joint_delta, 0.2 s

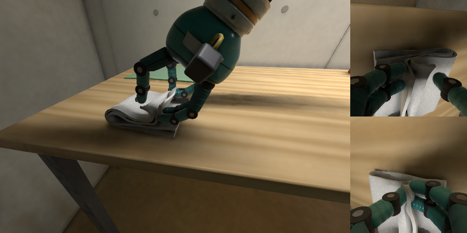R joints 82 80 -66 126 -99 47 13, 467 -136 41, 25 49 -84, -51 -67 -54, 0, tips 0 -7 146, 12 9 145, -12 7 146. L joints 127 7 -94 94 87 -99 -10, 381 -78 41, 36 41 -84, 43 72 54, 33, tips 0 39 146, 12 -11 146, -12 -11 147. Torso joints 403. Base. Head -20 32. Camera 182 -31 152, 80 -29 -53, -34 -94 0

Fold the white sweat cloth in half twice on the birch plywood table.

R500500500500500499500500t500501495i500499500m500499498 L500500500500500500500501t500500500i500500500m500500500 B500500500
